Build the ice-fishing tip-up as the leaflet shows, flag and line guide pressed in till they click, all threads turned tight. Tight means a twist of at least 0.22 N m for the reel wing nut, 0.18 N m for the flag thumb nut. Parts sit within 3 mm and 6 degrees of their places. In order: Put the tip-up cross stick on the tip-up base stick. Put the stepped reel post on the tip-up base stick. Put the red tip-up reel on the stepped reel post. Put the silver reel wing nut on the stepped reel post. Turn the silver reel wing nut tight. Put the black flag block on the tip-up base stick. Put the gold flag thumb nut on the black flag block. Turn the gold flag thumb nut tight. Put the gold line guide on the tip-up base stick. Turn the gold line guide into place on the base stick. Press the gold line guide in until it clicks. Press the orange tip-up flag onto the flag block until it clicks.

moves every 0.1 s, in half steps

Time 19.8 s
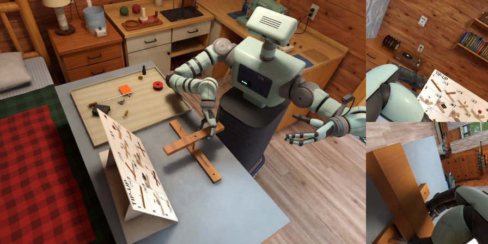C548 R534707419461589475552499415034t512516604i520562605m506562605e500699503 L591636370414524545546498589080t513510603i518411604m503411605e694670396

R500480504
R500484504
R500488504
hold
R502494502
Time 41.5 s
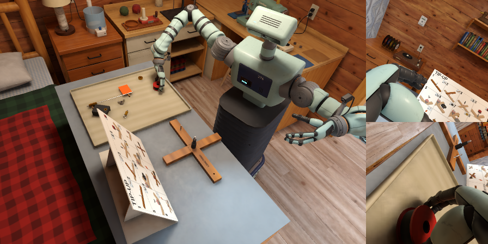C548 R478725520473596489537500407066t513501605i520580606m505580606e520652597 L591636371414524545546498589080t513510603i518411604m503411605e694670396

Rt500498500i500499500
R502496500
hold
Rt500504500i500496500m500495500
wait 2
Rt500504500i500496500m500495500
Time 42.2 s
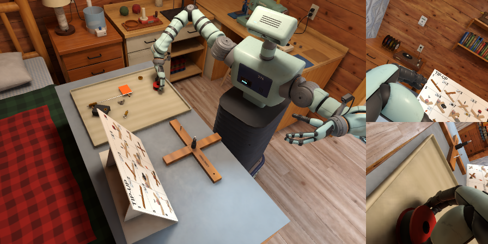C548 R478725520473596489537500407061t513503605i520576606m505576606e520652597 L591636371414524545546498589080t513510603i518411604m503411605e694670396

Rt500504500i500496500m500495500
Ri500496500m500495500
Rt500504500i500496500m500495500
Ri500496500m500495500
Rt500504500i500496500m500495500
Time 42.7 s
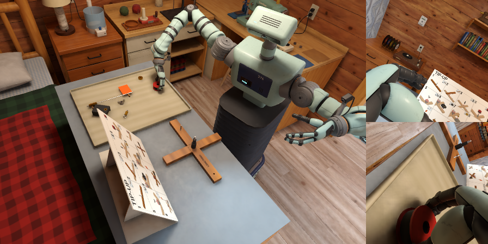C548 R478725520473596489537500407049t513508605i520570606m505568606e520652597 L591636371414524545546498589080t513510603i518411604m503411605e694670396

Rt500504500i500495500m500495500
Rt500499500i500495500m500499500
Rt500500499i500500499m500499500
Rt500507500i500499500m500497499
Rt501514499i500496500m500494498
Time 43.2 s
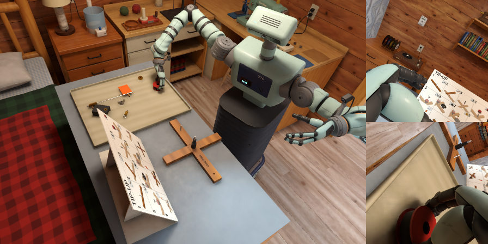C548 R478725520473596489537500407046t513508604i520568605m505566606e520652597 L591636371414524545546498589080t513510603i518411604m503411605e694670396

Rt501516499i499493500m500492498
Ri499493499
Rt500515498i499491499m500490498
hold
hold
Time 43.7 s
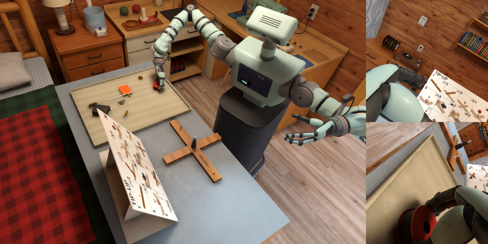C548 R478725520473596489537500407042t513511605i520566605m505565605e520652597 L591636371414524545546498589080t513510603i518411604m503411605e694670396

hold
hold
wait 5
R502490500e502506504
R502476500
R502460492
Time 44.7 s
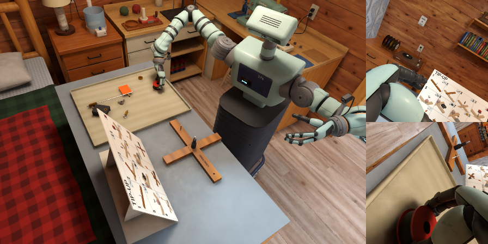C548 R478722520473596489537500407042t513511605i520566605m505565605e521653598 L591636371414524545546498589080t513510603i518411604m503411605e694670396

R505442476500494500500
R509434450500488500500
R514434420500484500500
R521442401498482500500
R525454389498480500500
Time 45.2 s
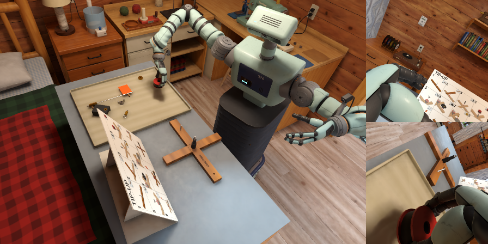C548 R481706503474596486547500412042t513511605i520566605m505565605e513650591 L591636371414524545546498589080t513510603i518411604m503411605e694670396

R531462385498478500500
R537468383498480500500
R541474385498480500500
R545480385498478500500
R549486385498478500500e459484389
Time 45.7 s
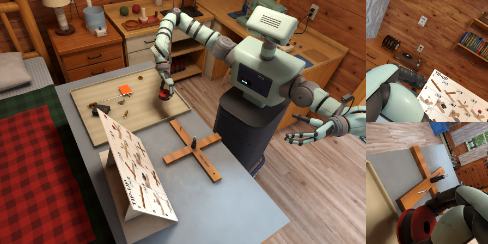C548 R491699470478596482564500423042t513511605i520566605m505565605e496646565 L591636371414524545546498589080t513510603i518411604m503411605e694670396

R553490387498480500500e469484385
R557490389498480502500e477492383
R561492394498480502500e487494384
R565498396498480500500e495502382
R567500398498480500500t502515498e505506380
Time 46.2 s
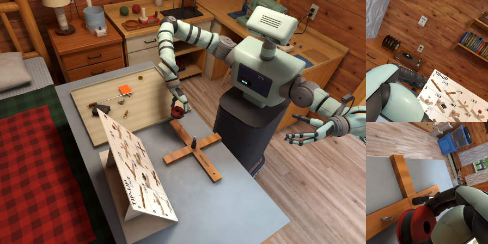C548 R507697439482596478578500438042t513511605i520566605m505565605e491643533 L591636371414524545546498589080t513510603i518411604m503411605e694670396

R569504402496480500500e513510386
R568506410496480500500e521512395
R558508427498484500500
R541506453498490502500
R523502477496494502500
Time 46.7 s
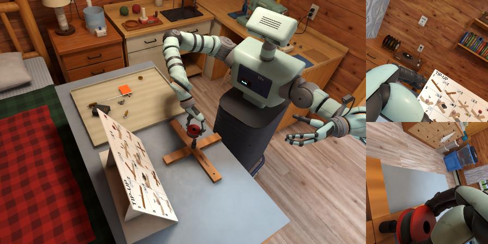C548 R524700416486596476587500451042t514511605i520566605m505565605e496646507 L591636370414524545546498589080t513510603i518411604m503411605e694670396

R508498494
R500498502
hold
hold
R500504502500500498500
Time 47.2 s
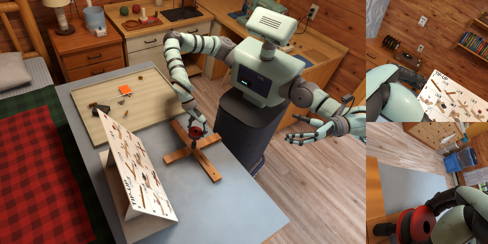C548 R525700415486596474588500452042t514511605i520566605m505565605e497646506 L591636370414524545546498589080t513510603i518411604m503411605e694670396

R500514502500500496500t500515498
R500522502500500494500e492536492
R500526502502500494500e492540494
R500524504
R502516504
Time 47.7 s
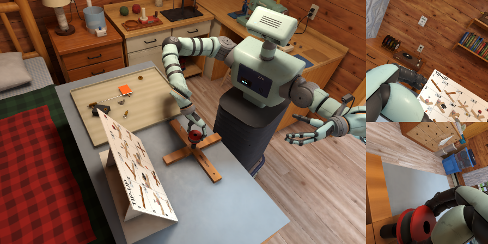C548 R525706415490596475588497452042t514511605i520566605m505565605e495653505 L591636370414524545546498589080t513510603i518411604m503411605e694670396

R500510504
R500508502
hold
R498506502500500500500
hold
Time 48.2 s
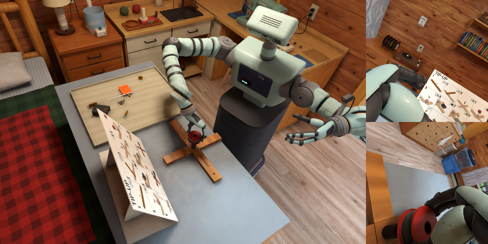C548 R525707415490596475588496452042t513510604i520565605m505564605e495654505 L591636371414524545546498589080t513510603i518411604m503411605e694670396

hold
R500504504
R500500504
R498494502
R498488502
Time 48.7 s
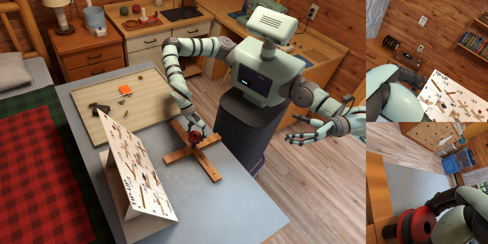C548 R525707415490596475588496452042t513510604i520565605m505565605e495654505 L591636370414524545546498589080t513510603i518411604m503411605e694670396

R500484504
R502486504
R502490504
hold
hold
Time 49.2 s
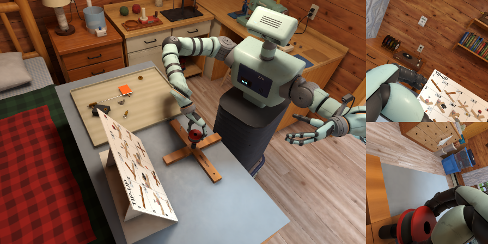C548 R525705415490596475588497452042t513510604i520565605m505565605e495653506 L591636370414524545546498589080t513510603i518411604m503411605e694670396

hold
R500502504
R502508504498500500500
R502510502
R500510502
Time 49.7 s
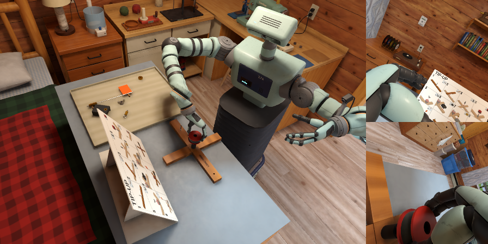C548 R525707415490596474588496452042t513510604i520565605m505565605e495654506 L591636370414524545546498589080t513510603i518411604m503411605e694670396

R500508504
R500506504
hold
hold
hold
R500504504
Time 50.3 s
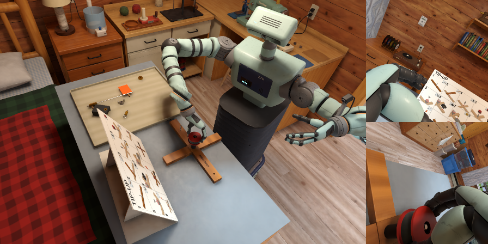C548 R525709415490596474588496452042t513510604i520565605m505565605e495655506 L591636370414524545546498589080t513510603i518411604m503411605e694670396

R500512504
R500518504
R500520504
R502514504
R500506502e502502494
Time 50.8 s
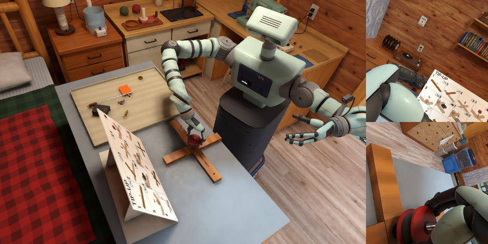C548 R525714415490596474588496452042t513511604i520565605m505565605e494658505 L591636370414524545546498589080t513510603i518411604m503411605e694670396

R500500502
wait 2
Rt501512499i499495499m500494499
Rt500504500i500498500m500498500
R500498504t500499500i500501500m500501500
Rt500499500i500501500m500501500
Rt500498500i500502500m500502500
Rt500498500i500502500m500502500
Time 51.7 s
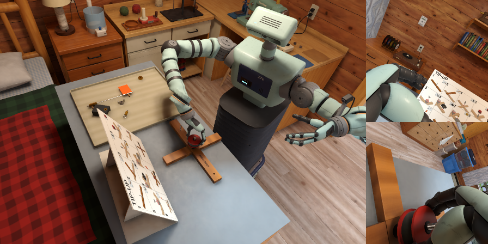C548 R525714415490596474588496452045t513509604i520567605m505566606e494657505 L591636370414524545546498589080t513510603i518411604m503411605e694670396

Rt500494500i500507500m500507500
Rt500490500i500511500m500512500
Rt500488500i500513500m500514500
Rt500492500
hold
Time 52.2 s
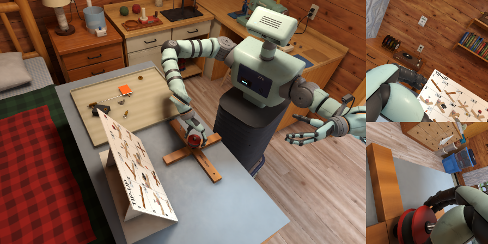C548 R525714415490596474588496452074t513496605i521582606m505582606e494657505 L591636370414524545546498589080t513510603i518411604m503411605e694670396

hold
hold
R500494502
R500490502
R502484502
R502476504
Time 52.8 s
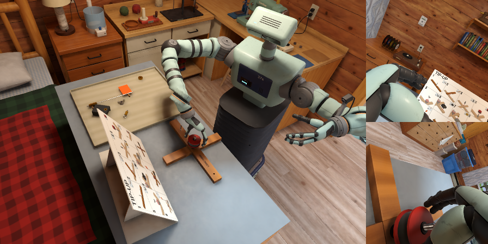C548 R525713415490596474588496452074t513495605i520582606m505583606e495657505 L591636370414524545546498589080t513510603i518411604m503411605e694670396

R500466504
R500462504
R500468502
R500476502
R500486502
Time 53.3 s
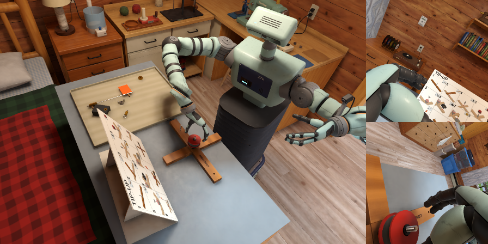C548 R525704415490596474588496452074t513495605i520582606m505583606e495653506 L591636370414524545546498589080t513510603i518411604m503411605e694670396

hold
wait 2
Ri498501500m500495499
Rt500498500i496503500m499479494
Rt500496499i494505499m499461478
Rt500495499i494505499m500463464
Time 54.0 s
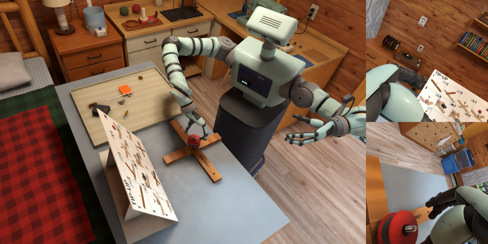C548 R525704415490596474588496452067t513494604i517586605m504561599e495653506 L591636370414524545546498589080t513510603i518411604m503411605e694670396

Rt500496499m501476465
Rm501491478
R500496504
Rm500499496
R498496504t500502501i500497501
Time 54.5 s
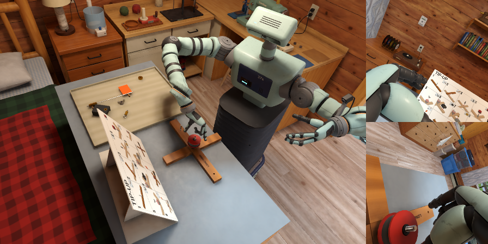C548 R525704415490596474588496452060t512490603i513587604m505537563e495653506 L591636370414524545546498589080t513510603i518411604m503411605e694670396

R484490502500504500500t500508501i500492501m500500499
R464480497500508500500t500512501i500488501
R434468496500514500500t500511501i500490500
R404462501500520500500t500509500
R388462509500522502500t500505499i500494499e490518516
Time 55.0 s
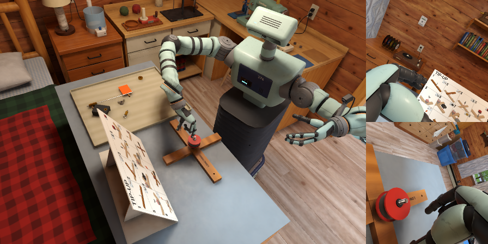C548 R511698414488596476582496443039t513503606i513574606m505536562e494652508 L591636370414524545546498589080t513510603i518411604m503411605e694670396

R381468519500522502500t500503498i500492499
R379476531502524502500t500507500i500496500
R379480541502524502500t500501500e490518518
R383486551500526502500t500509499i500490499m500500499e487516524
R386492561500526502500t500499500i500498500m501500500e489512532
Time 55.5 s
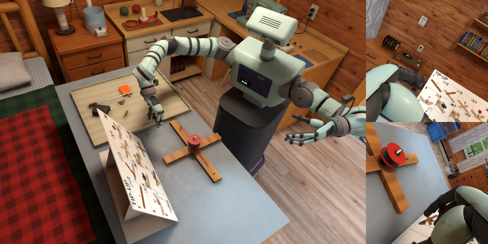C548 R477693422482596480567497426030t513509605i513567605m505536562e491657515 L591636370414524545546498589080t513510603i518411604m503411605e694670396

R390498571500524502500t500504500i500499500m500500501e489516536
R396504579502524500500m500500501
R406510586502524500500
R414514592502524502500
R423520598502524502500
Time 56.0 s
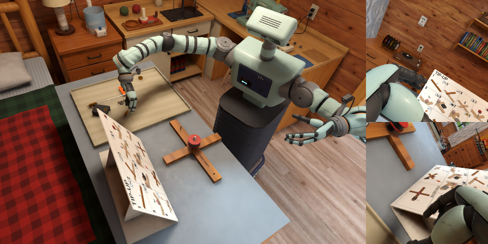C548 R449695445478597486549498413026t513513605i513565605m505536563e488660528 L591636370414524545546498589080t513510603i518411604m503411605e694670396

R431528604502524500500
R441536606502524500500e500508566
R451542609502524502500
R465550605500524500500
R477554595500522500500
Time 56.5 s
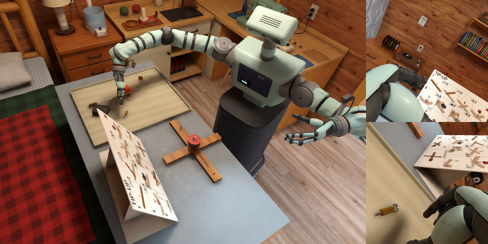C548 R433706474475597492527499404026t513513605i513565605m505536563e488663549 L591636371414524545546498589080t513510603i518411604m503411605e694670396

R488542570502516500500
R497528544502510500500
R501514520
R502500506
hold
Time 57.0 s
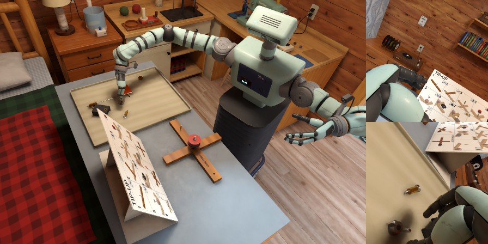C548 R431714485475597495519500402026t513513605i513565605m505536563e490664557 L591636371414524545546498589080t513510603i518411604m503411605e694670396

hold
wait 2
R504498500
hold
R502496500
hold
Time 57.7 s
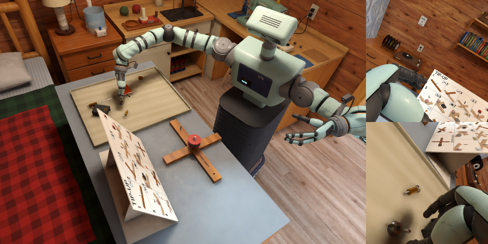C548 R431714484475597495519500402026t513513605i513565605m505536563e490664557 L591636371414524545546498589080t513510603i518411604m503411605e694670396

hold
hold
R504510500t500505500i500495500
R504524500
R504540500t500505500i500495500
R504550500500498500500t500505499i500495499m500500499
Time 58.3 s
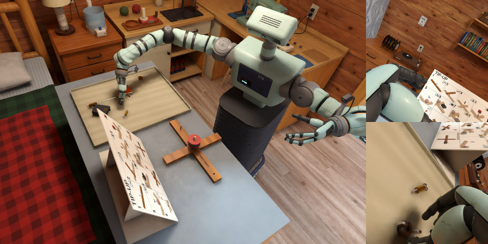C548 R432721484475597495519500402018t513517605i513560605m505536563e489666557 L591636371414524545546498589080t513510603i518411604m503411605e694670396

R504540500t501514497i501487497m500500498e496514490
R502522502t500503500i500497500m500500499
R502508502t500498501i500503501m500500501
Rt499493501i499507501m500500501
Rt500496500
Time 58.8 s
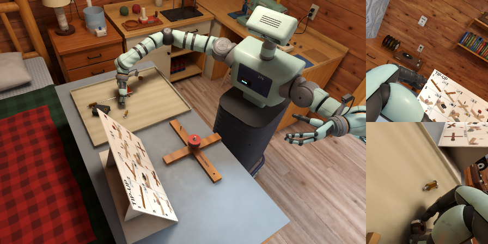C548 R432726484475597495519500402015t513520605i513559605m505536562e489668556 L591636371414524545546498589080t513510603i518411604m503411605e694670396

hold
Rt500504500i500498500
Rt500505500i500496500
hold
Rt500504500i500496500
Rt500503500i500496500
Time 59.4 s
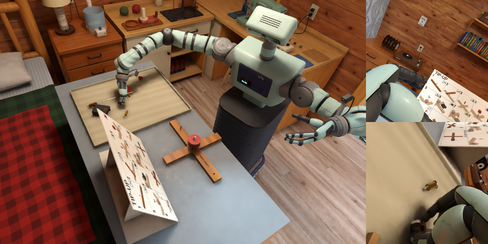C548 R432726484475597495520500402010t513524604i513556605m505536562e489668556 L591636371414524545546498589080t513510603i518411604m503411605e694670396

Rt500503500i500496500
Rt500504500i500496500
Ri500496500
Rt500502499i500498499
Rt500506498i501493498m500500498
Rt501511496i502489496m500500497
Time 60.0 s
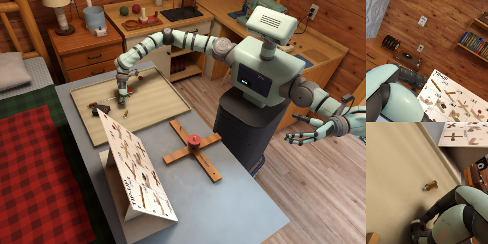C548 R432726484475597495519500402005t513526604i513552605m505536562e489668556 L591636371414524545546498589080t513510603i518411604m503411605e694670396

hold
Rt501511497i502489497m500500497
Rm500500497
hold
Rm500500497
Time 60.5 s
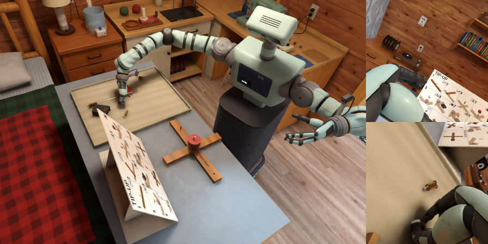C548 R432726484475597495519500402004t513527604i513552605m505537557e489668556 L591636371414524545546498589080t513510603i518411604m503411605e694670396

hold
hold
R502494500i501489496m500500498
R502482500
R504466496500498500500
R515450480500490500500m500501499
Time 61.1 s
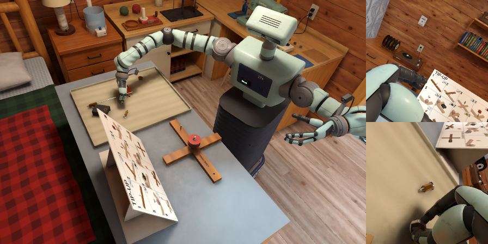C548 R432723483475597495520500402004t513527604i513551605m506537554e489667556 L591636371414524545546498589080t513510603i518411604m503411605e694670396

R529440461500482500500
R546444433500472500500
R558452416500464500500
R568460408498460500500e488496434
R576468408498458500500e492496432
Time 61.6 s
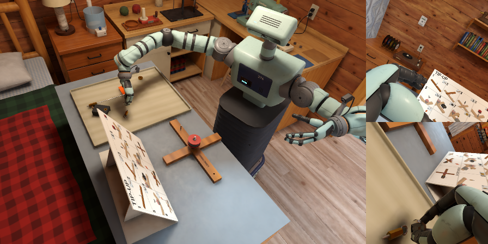C548 R443710467477597489543500410005t513527604i513551605m506538553e487664546 L591636371414524545546498589080t513510603i518411604m503411605e694670396

R582474410500458500500e496500430
R588478414500458500500
R592480418500460498500
R596482422500460498500
R600486429498458500500
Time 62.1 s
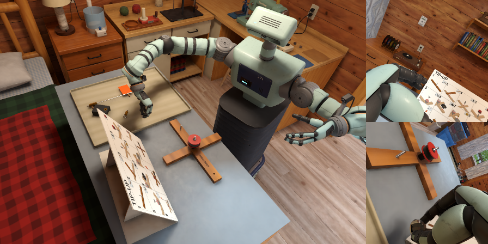C548 R470704440484597480578500437005t513527604i513551605m506538553e487665527 L591636371414524545546498589080t513510603i518411604m503411605e694670396

R604488435498458500500
R608490441500460500500
R609492445500460500500
R611492451498458498500
R613492457498460498500e528522429
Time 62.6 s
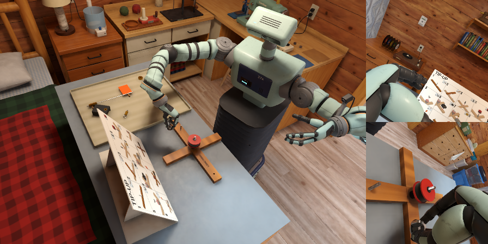C548 R500702423493597475596500473005t513527604i513551605m506538553e492667508 L591636370414524545546498589080t513510603i518411604m503411605e694670396

R611492465500462500500
R601496473500464500500
R574496482498474500500
R548496493498484498500
R522496501500492498500
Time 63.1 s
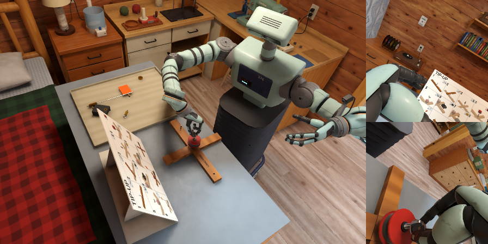C548 R523702415500597474600500500005t513527604i513551605m506538553e499669495 L591636370414524545546498589080t513510603i518411604m503411605e694670396

R504498502
R500498502
hold
hold
hold
R498496506
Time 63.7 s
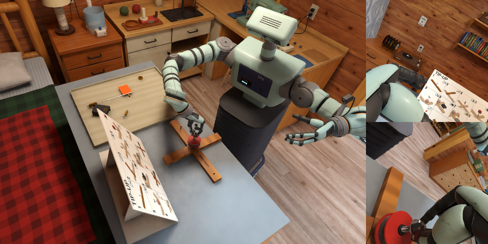C548 R525702415501597474600500502005t513527604i513551605m506538553e499669494 L591636370414524545546498589080t513510603i518411604m503411605e694670396

hold
hold
R500498504
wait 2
R500502502
R500506502502500500500
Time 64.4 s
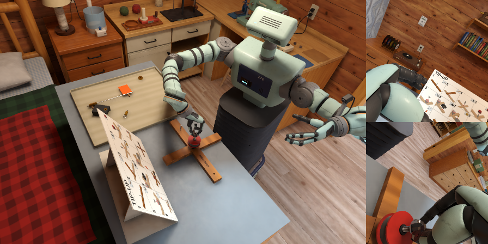C548 R525702415501597474600500502005t513527604i513551605m506538553e499669495 L591636370414524545546498589080t513510603i518411604m503411605e694670396

R500510502504500498500
R502512504
R500510504
R500506504
hold
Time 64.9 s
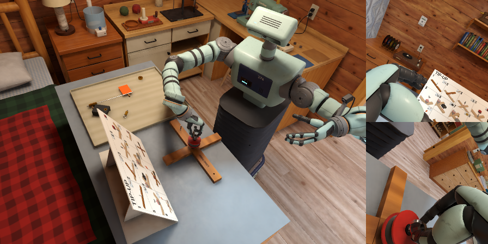C548 R525706415502597476600499502005t513527604i513551605m506538553e499671494 L591636370414524545546498589080t513510603i518411604m503411605e694670396

hold
hold
R500498504
R500502504
R500504504500506500500
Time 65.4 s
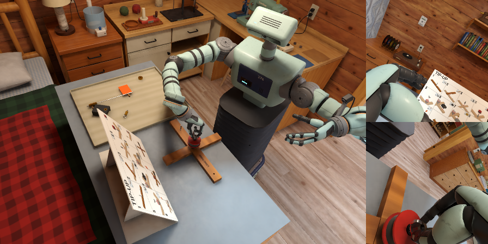C548 R525706415502597476600499502005t513527604i513551605m506538553e499672494 L591636370414524545546498589080t513510603i518411604m503411605e694670396

R500506504500512500500t502512496m500500499
R500502504500522500500
R500498504500534500500
R502498504500538500500e485492526
R502498504498538500500
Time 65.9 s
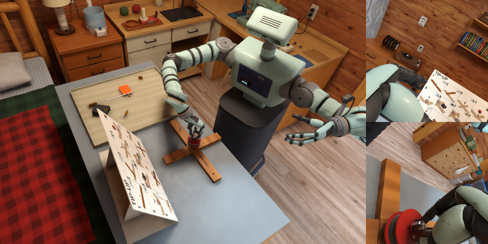C548 R525707415495597477597499477005t512528604i513552605m506538552e496671500 L591636370414524545546498589080t513510603i518411604m503411605e694670396

R502496502498538500500
R502496502500538500500
R502496502500530500500
R502496504500520498500
hold
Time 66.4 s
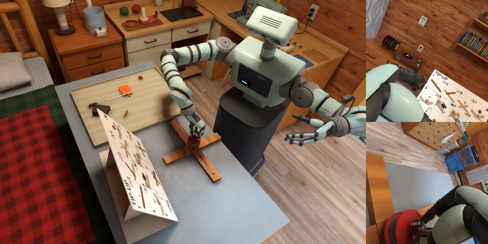C548 R525707415489597479586499449005t512527604i513552605m506538552e493669505 L591636370414524545546498589080t513510603i518411604m503411605e694670396

R500496502498502500500
Rt504511497i502490497
hold
hold
Lt515493502i501494498m500497500
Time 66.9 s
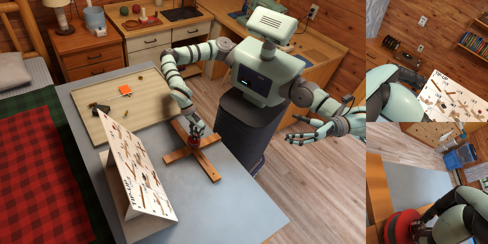C548 R525707415489597479586499449005t513527604i514552605m506538552e493669505 L591636370414524545546498589080t513510603i518411604m503411605e694670396

Lt540468497i502483491m500486497
Lt550442483i503476485m500477493
Lt533425466i504474480m500471487
Lt498429461m500478487
hold
